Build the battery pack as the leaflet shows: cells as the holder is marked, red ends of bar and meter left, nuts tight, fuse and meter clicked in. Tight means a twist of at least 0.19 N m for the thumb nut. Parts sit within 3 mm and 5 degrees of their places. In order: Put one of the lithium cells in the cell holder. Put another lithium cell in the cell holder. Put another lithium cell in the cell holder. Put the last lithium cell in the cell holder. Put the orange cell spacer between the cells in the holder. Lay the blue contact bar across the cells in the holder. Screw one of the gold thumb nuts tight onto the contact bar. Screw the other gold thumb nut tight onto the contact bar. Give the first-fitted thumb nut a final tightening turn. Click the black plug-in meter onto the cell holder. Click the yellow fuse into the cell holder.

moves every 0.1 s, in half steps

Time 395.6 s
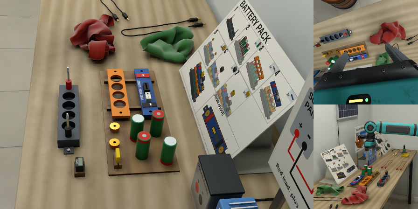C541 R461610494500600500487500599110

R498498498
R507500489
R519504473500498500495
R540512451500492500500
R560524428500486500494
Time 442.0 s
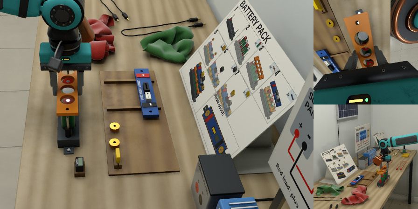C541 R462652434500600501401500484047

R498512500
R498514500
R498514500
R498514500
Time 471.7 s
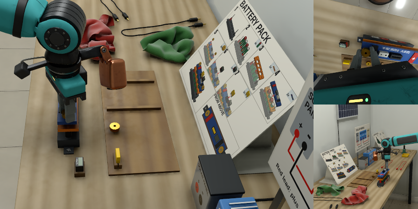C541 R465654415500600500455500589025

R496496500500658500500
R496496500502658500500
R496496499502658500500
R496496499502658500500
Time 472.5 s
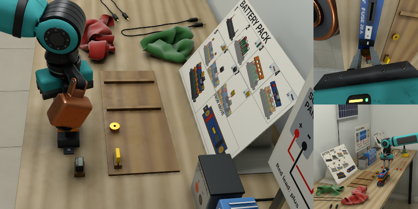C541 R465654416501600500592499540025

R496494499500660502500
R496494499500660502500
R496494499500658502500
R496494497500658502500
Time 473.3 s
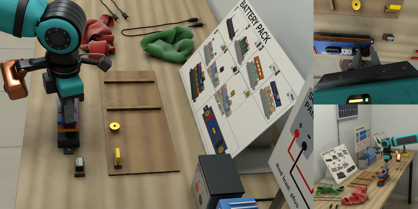C541 R465654416501600500537499407025

hold
hold
hold
hold
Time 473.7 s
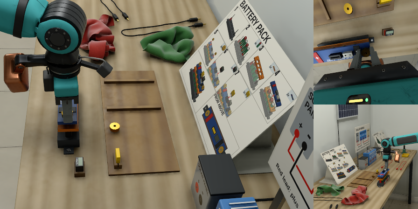C541 R465654416501600500522500402025

R498498500500500500500
hold
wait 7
R498498500500500500514
R498498500500500500511
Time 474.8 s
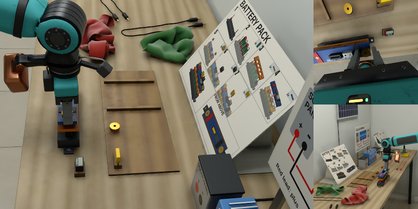C541 R465654416500600500522500402039

hold
hold
R498496500500480500500
R496494499500438500500
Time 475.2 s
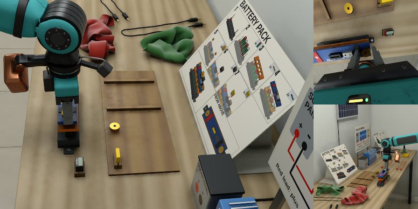C541 R465654416500600500523500403036

R494494499500396500500
R494494501500366500500
R496496500500352500500
R498498500500346500500
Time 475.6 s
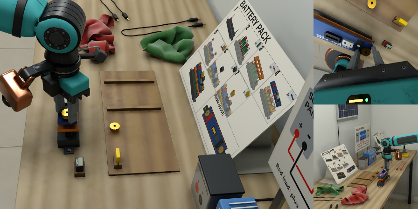C541 R465654416500600500580500440036

R498498500500344498500
R498498500500344498500
R498498500500344498500
R498498500498344498500
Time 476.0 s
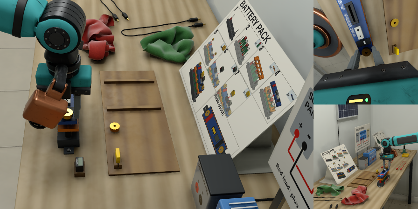C541 R465654416500600501600500508036

R498498500498344498500
R498498500500346498500
R498496500500346500500
R498496500500346500500
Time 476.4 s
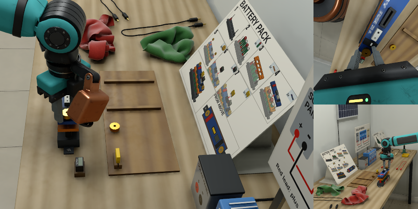C541 R465654416500600500555500584036

R498496502500344500500
R498498502500344498500
R498498500500344498500
R498498500500344500500
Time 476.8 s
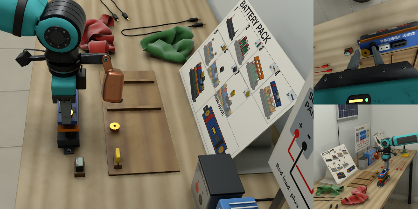C541 R465654416500600500477500597036

R498498498500344500500
R498498500500344500500
R498498500502344500500
R498498500502344500500
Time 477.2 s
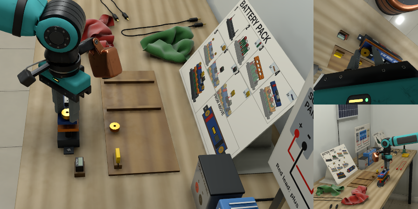C541 R465654416500600500413500549036

R498498500500344500500
R498496500500362500500
R498494500500404500500
R498492500500446500464
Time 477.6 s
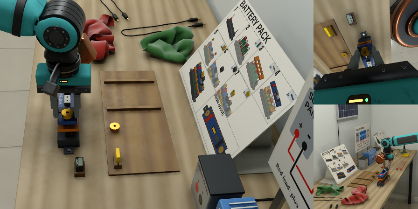C541 R465654416500600500401500484036

hold
hold
hold
R496496499500518500500
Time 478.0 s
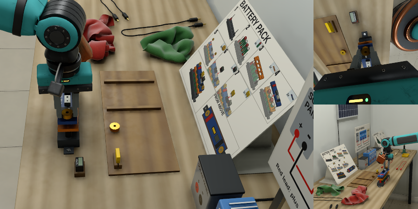C541 R465653416501600500402501478024

R496496499500560502500
R496496499500604502500
R496496499500636502500
R496496499500650502500
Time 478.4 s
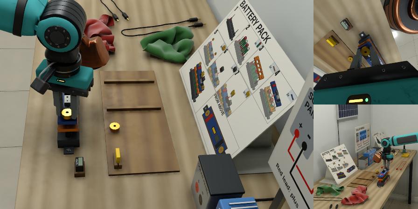C541 R465653416500600500404500527024

R494496497500656502500
R494496497500656502500
R494496499500658502500
R492496499500658502500
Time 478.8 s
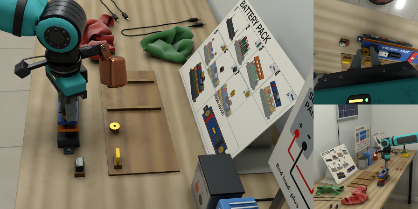C541 R465654416501600501444500583024

R492496501500658502500
R492494501500658502500
R492494501500658502500
R494494501500658502500
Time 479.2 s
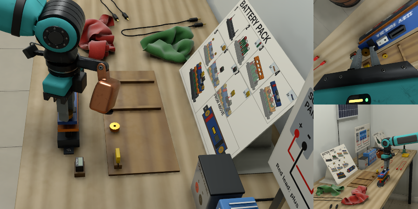C541 R465654416501600500532499595023

R498494500500658502500
R498494498500658502500
R498494498500658502500
R498494498500658502500
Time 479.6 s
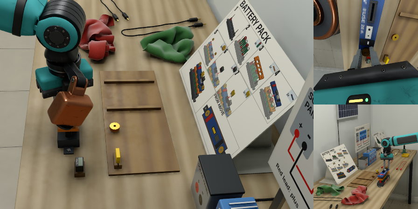C541 R465654416501600500591499542023

R496494499500658502500
R496494499500658502500
R496494499500658502500
R496494499500658502500
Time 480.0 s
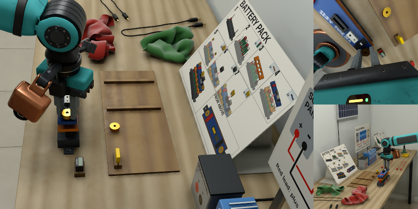C541 R465654416501600500593499462023

R494494499500658502500
R494494499500658502500
R494494499502644500500
R494494499502604500500
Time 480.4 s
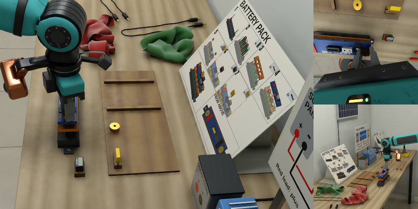C541 R465654416501600500539500408023

hold
R494494499500526502500
hold
hold
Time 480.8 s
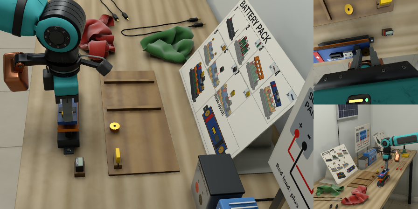C541 R465654416501600500523500403023

hold
hold
R498498500500500500500
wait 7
R498498500500500500514
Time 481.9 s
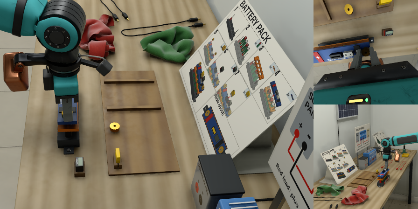C541 R465654416501600500522500403027

R498498500500500500513
R498498500500498500500
R496496500500466502500
R494496501500422502500
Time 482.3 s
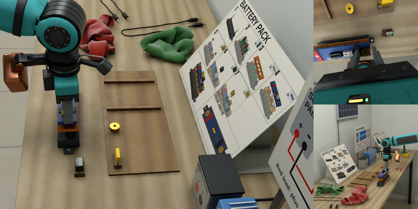C541 R465654416501600500529500404036

R494494501500382502500
R494496501500358500500
R496496500500348500500
R496498500500346498500
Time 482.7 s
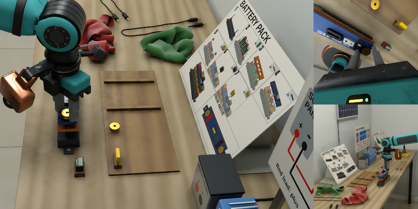C541 R465653416500600501585500447036

R498498500500344498500
R498500500500344498500
R498498500498344498500
R498498500498344498500
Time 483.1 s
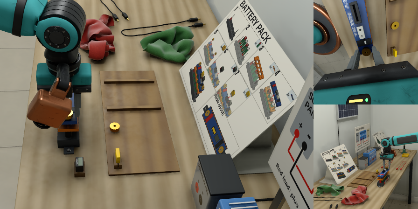C541 R465653416500600501597500526036

R498496500500344498500
R498496500500344500500
R500496500500344500500
R500498500500344498500
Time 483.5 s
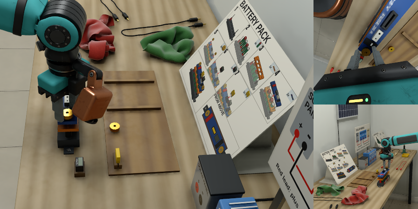C541 R465653416500600500547500588036

R498500500500346498500
R496500500500346498500
R496498500500346500500
R498498498500344500500
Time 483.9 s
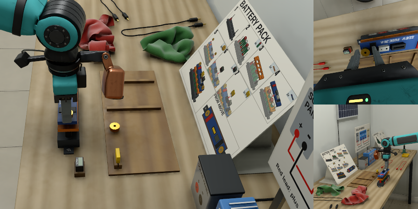C541 R465653416500600500469500595036

R498496498500344500500
R498498498500344500500
R498496500500344500500
R500498500500344500500
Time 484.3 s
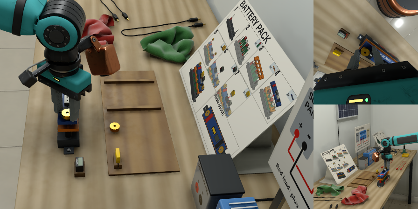C541 R464653416500600500414500551036

R500498500500346500500
R500498500500376500500
R498498500500422500464
hold
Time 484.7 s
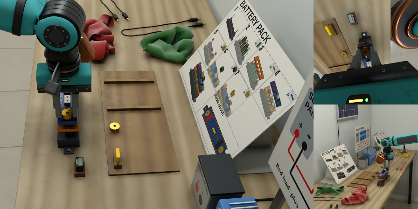C541 R465653416501600500402501482024

hold
R496498500500496502500
hold
R496498500500532502500
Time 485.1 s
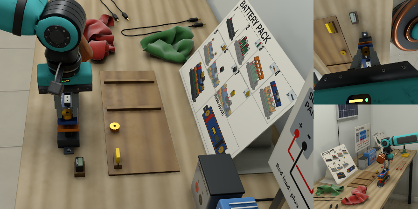C541 R465653416500600500402500478023

R496498500502578500500
R496498500502618500500
R496498500502642502500
R496498500502652502500
